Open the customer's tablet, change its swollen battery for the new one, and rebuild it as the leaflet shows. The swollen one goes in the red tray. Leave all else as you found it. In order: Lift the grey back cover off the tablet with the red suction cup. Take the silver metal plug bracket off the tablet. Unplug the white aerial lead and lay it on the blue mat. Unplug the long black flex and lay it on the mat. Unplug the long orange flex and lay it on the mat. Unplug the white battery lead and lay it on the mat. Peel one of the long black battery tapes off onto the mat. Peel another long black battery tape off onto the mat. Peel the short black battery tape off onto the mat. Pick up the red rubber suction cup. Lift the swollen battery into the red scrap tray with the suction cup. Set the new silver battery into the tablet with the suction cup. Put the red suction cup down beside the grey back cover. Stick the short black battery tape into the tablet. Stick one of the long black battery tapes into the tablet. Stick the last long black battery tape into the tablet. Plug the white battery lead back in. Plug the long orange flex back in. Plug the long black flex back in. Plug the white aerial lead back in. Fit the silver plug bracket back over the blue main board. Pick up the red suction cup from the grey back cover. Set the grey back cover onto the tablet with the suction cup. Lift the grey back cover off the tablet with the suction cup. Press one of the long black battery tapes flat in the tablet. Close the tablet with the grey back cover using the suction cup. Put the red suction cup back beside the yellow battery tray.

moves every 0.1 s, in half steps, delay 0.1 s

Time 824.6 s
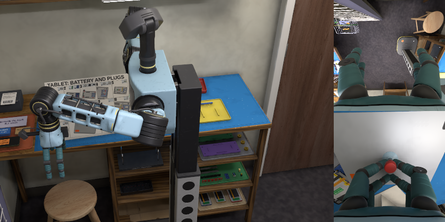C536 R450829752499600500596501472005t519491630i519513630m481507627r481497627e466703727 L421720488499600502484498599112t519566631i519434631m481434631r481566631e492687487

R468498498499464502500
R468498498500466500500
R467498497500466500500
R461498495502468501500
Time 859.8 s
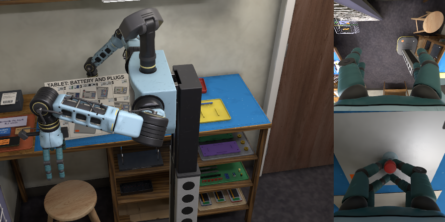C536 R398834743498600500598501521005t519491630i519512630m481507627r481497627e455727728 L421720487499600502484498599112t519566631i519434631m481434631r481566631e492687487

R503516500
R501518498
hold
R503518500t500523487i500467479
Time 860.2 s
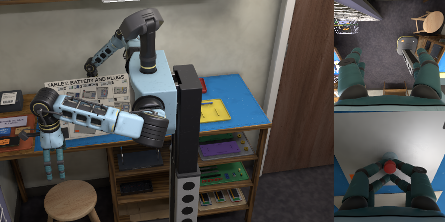C536 R398835743498600501598502521005t519491630i519512629m481507627r481497627e455728728 L422720487499600502484498599112t519566631i519434631m481434631r481566631e492687487

R503520500
hold
R503520500
R503520500
R503522500
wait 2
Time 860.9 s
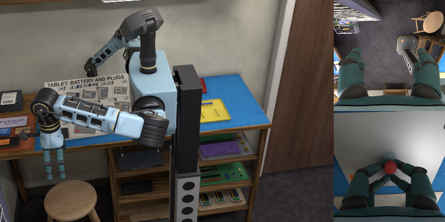C536 R398835742498600501598502521005t519492629i519513630m481507627r481497627e455728728 L422720487499600502484498599112t519566631i519434631m481434631r481566631e492687487

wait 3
R503516500
R503512500
R503508500
R503506500
R503504500
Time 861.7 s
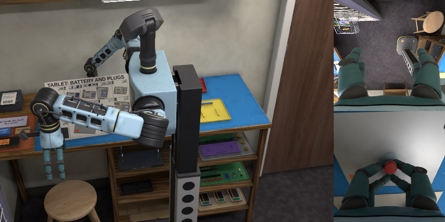C536 R398835742498600501598501521005t519492629i519513630m481507627r481497627e455728728 L421720487499600502484498599112t519566631i519434631m481434631r481566631e492687487

hold
R504504501
R504502501
hold
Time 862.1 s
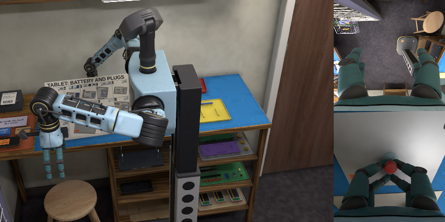C536 R398834742499600500598501521005t519492629i519513630m481507627r481497627e455727728 L421720487499600502484498599112t519566631i519434631m481434631r481566631e492687487

R503500500
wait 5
R503500500i500465478
hold
hold
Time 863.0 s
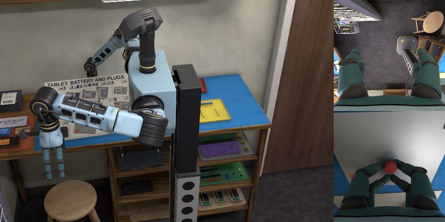C536 R398834743499600500598501521005t519492629i519513630m481507627r481497627e455727728 L421720488500600502484498599112t519566631i519434631m481434631r481566631e492687487

R503498500
hold
hold
R503496500
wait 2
R503496500
hold
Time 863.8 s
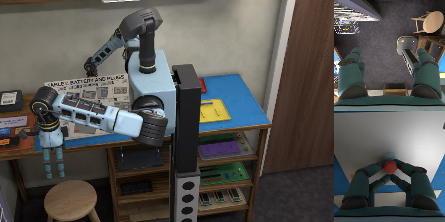C536 R398834743499600499598501521005t519492629i519513630m481507627r481497627e455727728 L421720488499600502484498599112t519566631i519434631m481434631r481566631e492687487

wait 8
R503500500
hold
R501502498
hold
R501504498
hold
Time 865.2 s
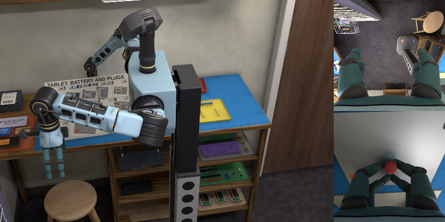C536 R398834743499600499598501521005t519492629i519513630m481507627r481497627e455727728 L421720488499600502484498599112t519566631i519434631m481434631r481566631e492687487

hold
R502498501
hold
hold
hold
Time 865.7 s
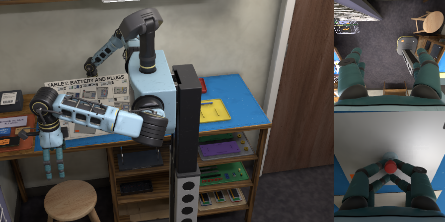C536 R398834743499600500598501521005t519492629i519513630m481507627r481497627e455727728 L421720488499600502484498599112t519566631i519434631m481434631r481566631e492687487

hold
hold
hold
R501500498
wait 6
Rt500511495i500480491m500486492r500514492
Rt500499500i500499500m500501500r500501500
Rt500498500i500502500m500502500r500498500
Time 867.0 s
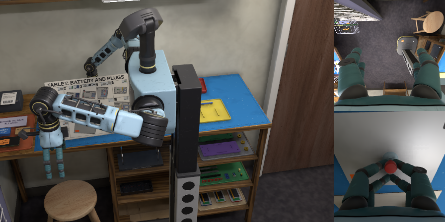C536 R398834743499600500598501521007t519491629i519514631m481508628r481496627e455727728 L421720488499600502484498599112t519566631i519434631m481434631r481566631e492687487

Rt500496500i500504500m500503500r500496500
Rt500489500i500510500m500510501r500487501
Rt500475501i500525500m500524503r500473503
Rt500467501i500533500m500535503r500462503
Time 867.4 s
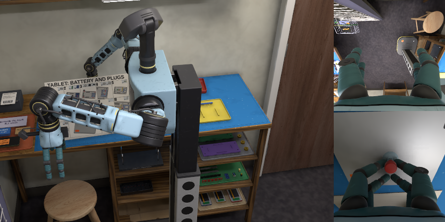C536 R398834743499600499598501521030t519478630i519524631m481518629r481484629e455727728 L421720488500600502484498599112t519566631i519434631m481434631r481566631e492687487

Rt500469501i500529500m500534502r500464502
Rr500475500
hold
hold
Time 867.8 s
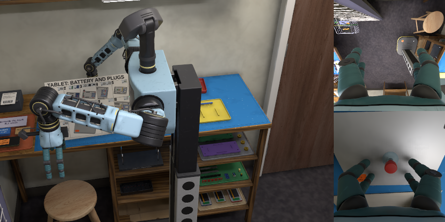C536 R398834743499600499598501521086t519448631i519551631m481549632r481451631e455727728 L421720488499600502484498599112t519566631i519434631m481434631r481566631e492687487

Ri500501500m500503500r500497500
hold
R503498500
hold
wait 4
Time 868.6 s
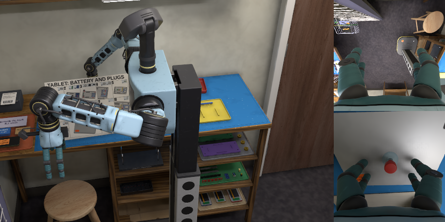C536 R398834743499600499598501521089t519447631i519553631m481553632r481447631e455727728 L421720488499600502484498599112t519566631i519434631m481434631r481566631e492687487

R503500500
R503502500
R503504500
R501504498
R501504498
R501504498
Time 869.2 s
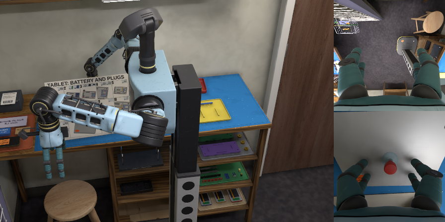C536 R398835743499600499598501521089t519447631i519553631m481553632r481447631e455728728 L421720488499600502484498599112t519566631i519434631m481434631r481566631e492687487

R503504500
R503504500
R503504500
R501504498
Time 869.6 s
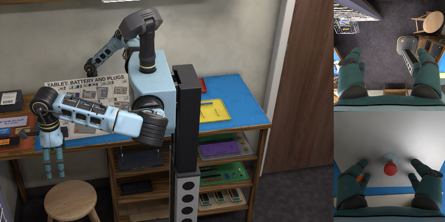C536 R398836743499600499598501521089t519447631i519553631m481553632r481447631e455729728 L421720488499600502484498599112t519566631i519434631m481434631r481566631e492687487

R500504500
R503498500m500500499
hold
hold
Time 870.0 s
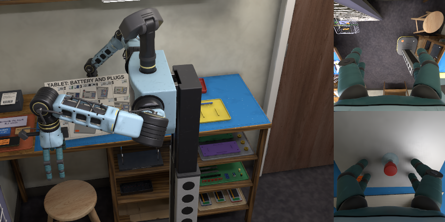C536 R398836743499600500598501521089t519447631i519553631m481553631r481447631e455729728 L421720488499600502484498599112t519566631i519434631m481434631r481566631e492687487

hold
hold
hold
R501502498
R500508500
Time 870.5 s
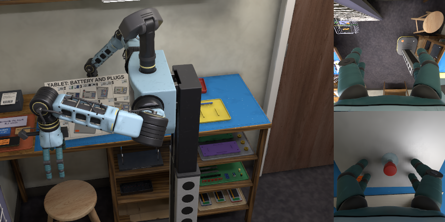C536 R398836743499600499598501521089t519447631i519553631m481553631r481447631e455729728 L421720488499600502484498599112t519566631i519434631m481434631r481566631e492687487

R500512500
R501516498
hold
R502514501t500499500m500500501
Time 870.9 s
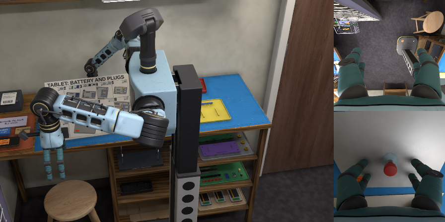C536 R398836743498600500598502521090t519448631i519553631m481553631r481447631e455730728 L422720487499600502484498599112t519566631i519434631m481434631r481566631e492687487

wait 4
Rm500499500
Rt500498500i500499500
hold
Rm500499501
hold
hold
Rt499498500
hold
hold
R500506503
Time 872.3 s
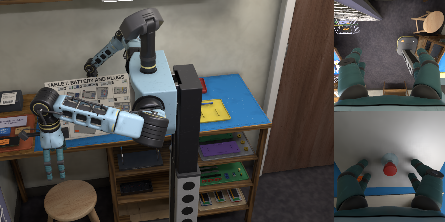C536 R398836743499600500598502521090t518447631i519553631m481553631r481447631e455730728 L422720487499600502484498599112t519566631i519434631m481434631r481566631e492687487

R502508501
R501506498
R501502498
R501498498
R501496498t500499499
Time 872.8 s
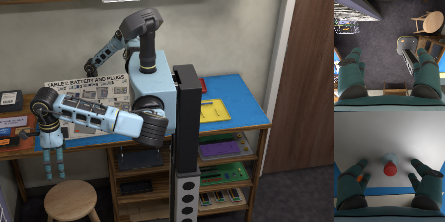C536 R398836743499600500598501521090t518446631i519553631m481553631r481447631e455729728 L421720488499600502484498599112t519566631i519434631m481434631r481566631e492687487

R503492500
R503490500t501500500
R503488500t501501500
R503488500m500500499
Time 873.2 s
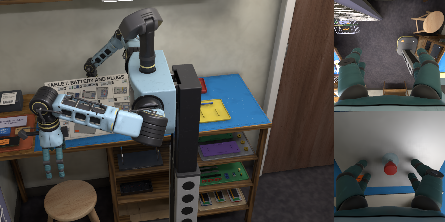C536 R398835743499600499598501521091t519446631i519553631m481553632r481447631e455728728 L421720488500600502484498599112t519566631i519434631m481434631r481566631e492687487

hold
hold
hold
Rt500506500i500495500m500495500r500505500
Rm500494500
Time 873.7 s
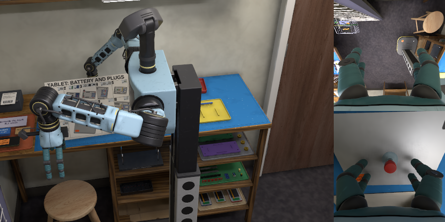C536 R398834743499600499598501521088t519448631i519552631m481552631r481447631e455727728 L421720488499600502484498599112t519566631i519434631m481434631r481566631e492687487

Rt500506500i500495500m500494500r500505500
Rt500506500i500495500m500494500r500505500
Rt500506500i500495500m500494500r500505500
Rt500506500i500495500m500494500r500505500
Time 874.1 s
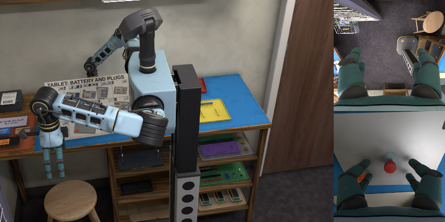C536 R398834743499600499598501521075t519455631i519547631m481545631r481453631e455727728 L421720488499600502484498599112t519566631i519434631m481434631r481566631e492687487

Rt500506500i500495500m500494500r500505500
Rt500506500i500495500m500494500r500505500
Rt500505500i500495500m500495500r500505500
Rt500505500i500495500m500495500r500505500
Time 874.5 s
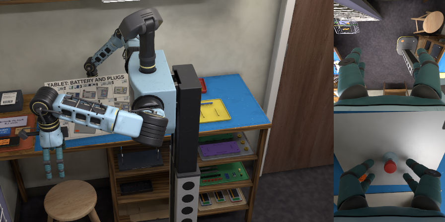C536 R398834743499600499598501521062t519462631i519541631m481539631r481458631e455727728 L421720488499600502484498599112t519566631i519434631m481434631r481566631e492687487

Rt500505500i500495500m500495500r500505500
Rt500505500i500495500m500495500r500505500
Rt500505500i500495500m500495500r500505500
Rt500505500i500495500m500495500r500505500
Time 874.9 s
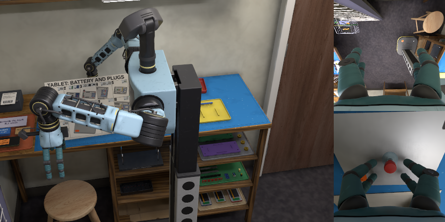C536 R398834743499600499598501521050t519469631i519535631m481533631r481464631e455727728 L421720488499600502484498599112t519566631i519434631m481434631r481566631e492687487

Rt500504500i500495500m500495500r500505500
Rt500504500i500495500m500495500r500505500
Rt500504500i500495500m500495500r500505500
Rt500504500i500495500m500495500r500505500
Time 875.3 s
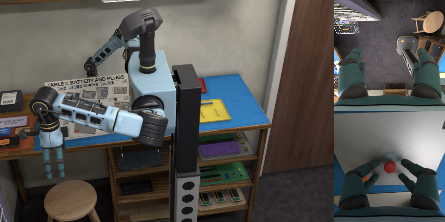C536 R398834743499600499598501521040t519474631i519530631m481528631r481469631e455727728 L421720488499600502484498599112t519566631i519434631m481434631r481566631e492687487

Rt500504500i500495500m500495500r500505500
Rt500504500i500495500m500495500r500505500
Rt500504500i500495500m500495500r500505500
Rt500504500i500495500m500495500r500505500
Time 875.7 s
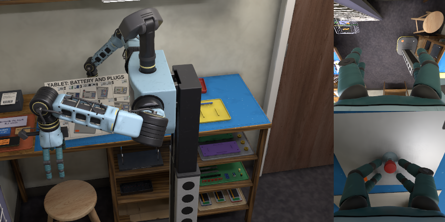C536 R398834743499600499598501521028t519479631i519524631m481522631r481475631e455727728 L421720488499600502484498599112t519566631i519434631m481434631r481566631e492687487

Rt500504500i500495500m500495500r500505500
Rt500504500i500495500m500495500r500505500
Rt500504500i500495500m500495500r500505500
Rt500504500i500495500m500495500r500505500
